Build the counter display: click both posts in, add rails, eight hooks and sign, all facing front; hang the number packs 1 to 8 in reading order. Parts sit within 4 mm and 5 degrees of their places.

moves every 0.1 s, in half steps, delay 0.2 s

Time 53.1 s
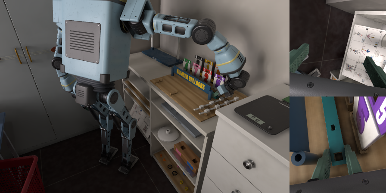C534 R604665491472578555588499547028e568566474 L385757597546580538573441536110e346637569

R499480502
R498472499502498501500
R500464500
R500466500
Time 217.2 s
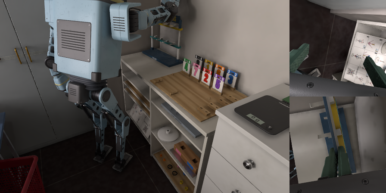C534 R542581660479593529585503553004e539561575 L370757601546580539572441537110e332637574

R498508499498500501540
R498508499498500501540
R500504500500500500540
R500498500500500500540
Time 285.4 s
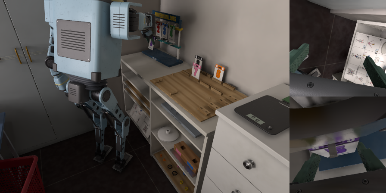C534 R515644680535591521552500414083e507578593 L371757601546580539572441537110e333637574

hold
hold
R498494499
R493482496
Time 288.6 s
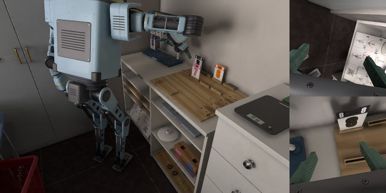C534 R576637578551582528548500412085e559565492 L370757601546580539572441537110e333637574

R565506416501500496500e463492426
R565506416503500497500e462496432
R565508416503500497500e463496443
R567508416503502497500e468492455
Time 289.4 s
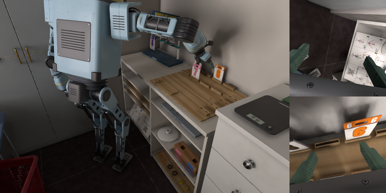C534 R606641541556577530546501411085e545562464 L371757601546580539572441537110e333637574

R536520482
R525524498
R515518506
hold
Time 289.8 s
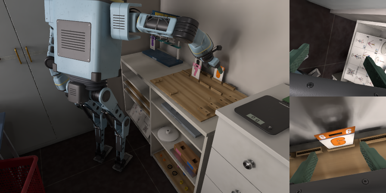C534 R616645533557576531547501412085e545562464 L370757601546580539572441537110e332637574

hold
hold
R504508501502500499500
R509516504
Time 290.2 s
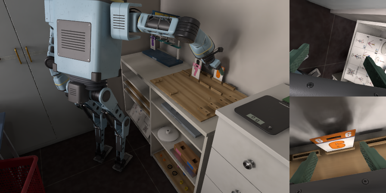C534 R618647533557576531547501412085e547563467 L371757601546580539572441537110e332637574

R511520505
R511518507
R509516504
R507510506
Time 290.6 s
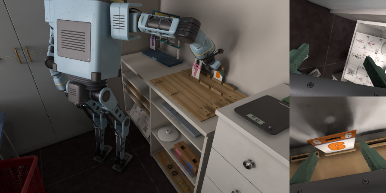C534 R620651534557576532547502412085e549564470 L371757601546580539572441537110e332637574

R508508502
R506510502500498500500
hold
hold
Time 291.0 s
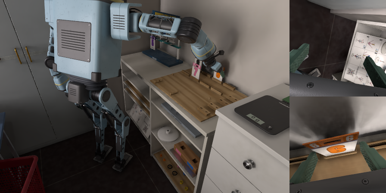C534 R621653535557576532547502412085e550564472 L371757601546580539572441537110e332637574

hold
R499500502500500500460
R501500502500500500460
R502500501500500500460
R500500500500500500460
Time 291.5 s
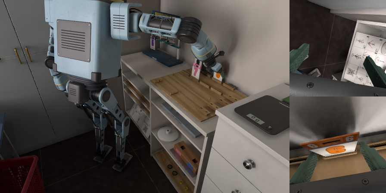C534 R622653535557576532547502412085e551564472 L370757601546580539572441537110e332637574

R500500500500500500490
R500500500500500500490
R500496500500500500490
R500488500
R500482500
R500480500
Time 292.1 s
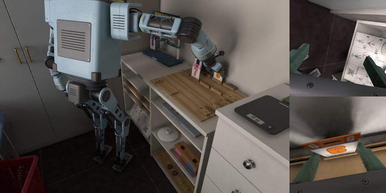C534 R622653535557576532547501412074e551564473 L371757601546580539572441537110e332637574

R500478500
R500474500
R501478498
hold
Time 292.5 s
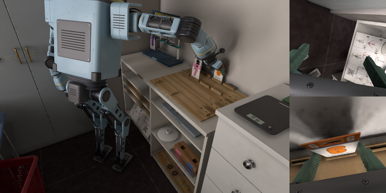C534 R622648535557576532547502412074e549563470 L371757601546580539572441537110e332637574

hold
R499500502
hold
R495498505
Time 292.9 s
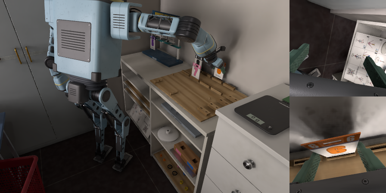C534 R622646535557576532547502412074e548563469 L370757601546580539572441537110e332637574

R488498513
R477496525499500502500
R468496535
R457494547499500504500
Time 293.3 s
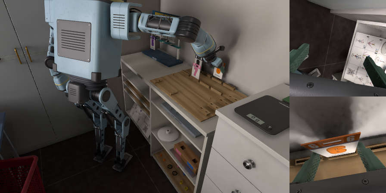C534 R620646537557576532547502412074e548563469 L371757601546580539572441537110e332637574

R446492556497500505500
R438490564497498505500
R434490572497498505500
R429490574
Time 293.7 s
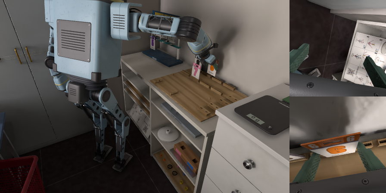C534 R611644546555578531548502412074e550563471 L371757601546580539572441537110e332637574

R429488574498500506500
R429488574498498506500
R428488576497498505500
R428490576497500505500e528504567
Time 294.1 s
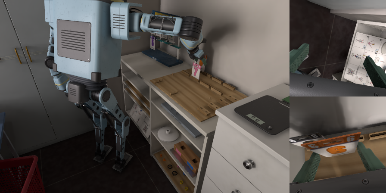C534 R594641564551581530548502413074e555564481 L371757601546580539572441537110e332637574

R428488576497500505500e526498575
R431486575497498503500
R429490574497498503500
R431488575497498503500
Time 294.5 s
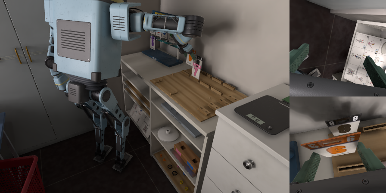C534 R580639579548583528549502413074e560565493 L370757602546580539572441537110e333637574

R428488576497498505500e510496596
R428488576497500505500
R430488577497500505500
R430490577497498505500
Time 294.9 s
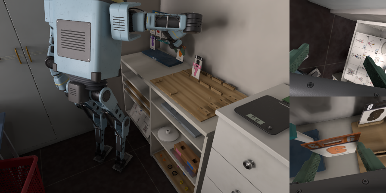C534 R562636598545585527550501414074e563565518 L371757601546580539572441537110e333637574

R432490577497498503500e484496599
R434490578497498503500e476494599
R434490580499498504500e471498594
R435490582499498504500e464500592
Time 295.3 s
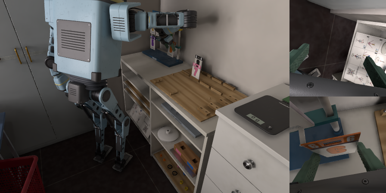C534 R549634613542587525551500414074e561565535 L371757601546580539572441537110e333637574

R437492583499498504500e458502590
R439490581499500504500e453500585
R440492579499500504500e450504580
R445490575499498504500e450502572
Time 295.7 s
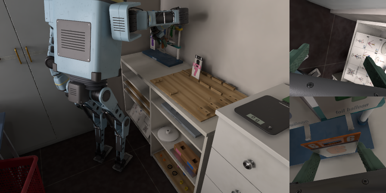C534 R535632631539589524552500414074e553564555 L371757602546580539572441537110e333637574

R452494564
R463492554499498502500
R470494544
R477496531499500502500
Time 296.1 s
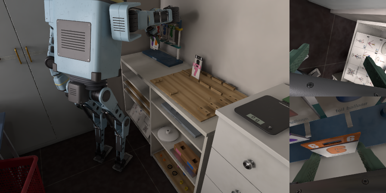C534 R521630649536590522552500415074e540565574 L370757601546580539572441537110e333637574

R483498525
R490498516
hold
hold
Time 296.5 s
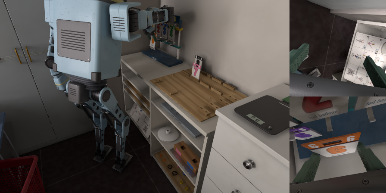C534 R517629655535591522552500415074e535566579 L370757601546580539572441537110e333637574

hold
hold
R501514502
R501528502
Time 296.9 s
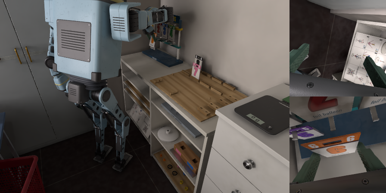C534 R517629656535591522552500415074e535566579 L370757601546580539572441537110e333637574

R503542503502498501500e498516501
R505544503
R507538504
R509528504
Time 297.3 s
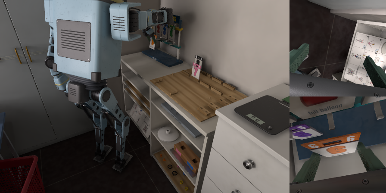C534 R517635656535591523553501415074e534568579 L371757601546580539572441537110e333637574

R511514507
R512508509
R514502510
R514500510
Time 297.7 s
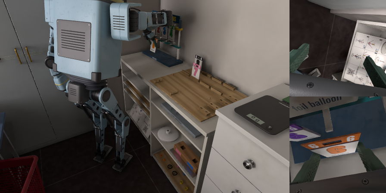C534 R520641658535591523553501415074e533572579 L371757601546580539572441537110e333637574

R516498510
R514500510
R514502508
R514504508
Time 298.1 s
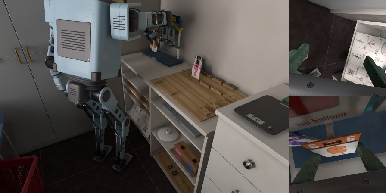C534 R522642660535591523553501415074e533572579 L370757601546580539572441537110e333637574

R513508507
R509510506
R505508503
hold
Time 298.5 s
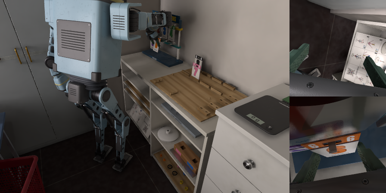C534 R525643661535591523553501415074e533573580 L370757601546580539572441537110e333637574

hold
R501500498500500500514
R501500498500500500511
R500500500
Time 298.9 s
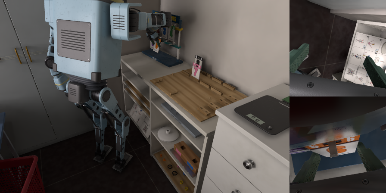C534 R526644662535591523553501415074e532574580 L371757601546580539572441537110e333637574

hold
hold
hold
R500498500
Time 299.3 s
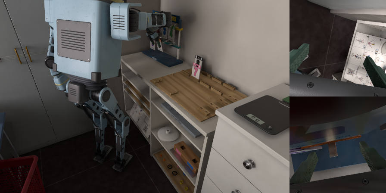C534 R526644662535591523553501415085e532574580 L371757601546580539572441537110e333637574

R495488497
R491476494
R488468491
R488466489e509474496
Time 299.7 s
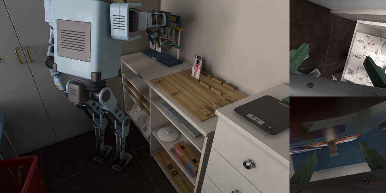C534 R526643661535591523553501415085e533573579 L371757601546580539572441537110e333637574

R495476478
R509488465
R519498449
R527500437501500498500
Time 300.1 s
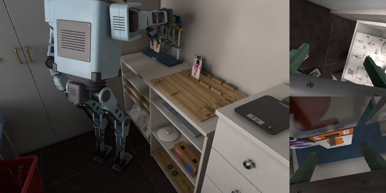C534 R524636658535591524553501415085e536569578 L370757601546580539572441537110e333637574

R533504422
R537506413501502498500e554492429
R541506405e552490421
R544506404501500498500e549494414
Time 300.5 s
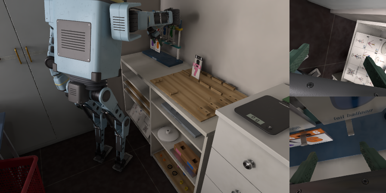C534 R530636642536590524553501415085e549568563 L371757601546580539572441537110e333637574

R544510402501500498500e544498410
R544512402501502498500e537498406
R546506404501502496500
R546510403
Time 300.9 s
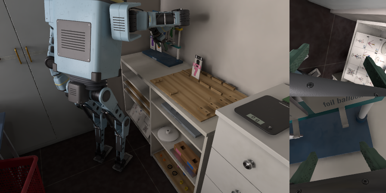C534 R538638623538589524553501415085e557567548 L371757601546580539572441537110e332637574

R548512403501502496500
R550510405503502495500
R548510405503502495500
R548506405503502495500
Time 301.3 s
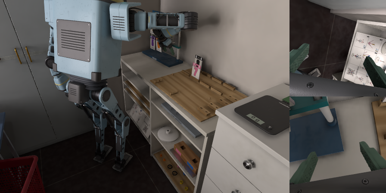C534 R549639602540588525552501414085e562567525 L371757601546580539572441537110e333637574

R546502403504502493500
R545502400504504493500
R542500401504504491500
R542500401504502491500
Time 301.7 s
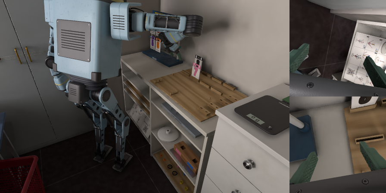C534 R559641580545585528551501414085e561567499 L371757601546580539572441537110e333637574

R544502402504502491500e450486392
R543504406504504491500e443490400
R540506417504504491500
R539510432504502493500
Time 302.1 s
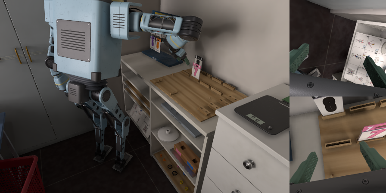C534 R570641556552580529548501413085e548563469 L370757601546580539572441537110e332637574

R536520448502502494500
R533520467
R526522488
R518522503
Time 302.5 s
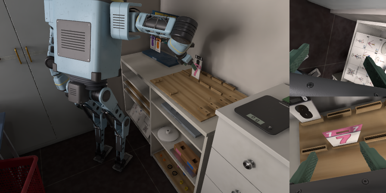C534 R577643543556577531547501412085e542561461 L370757601546580539572441537110e333637574

R509512506
R503502503
R500500500
hold
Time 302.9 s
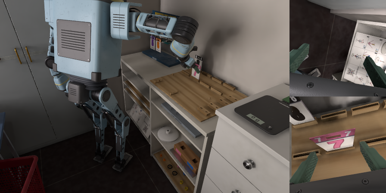C534 R582647542557576531547501412085e544562463 L371757601546580539572441537110e333637574

hold
hold
hold
hold
